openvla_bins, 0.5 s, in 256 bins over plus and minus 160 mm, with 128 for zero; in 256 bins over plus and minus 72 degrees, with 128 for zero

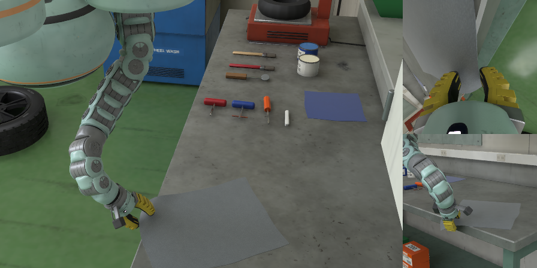R -167 230 1342, 57 55 61, -75 65 13, 37. Camera 939, 1 -84 -55

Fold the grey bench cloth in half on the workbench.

128 128 127 128 128 128 0
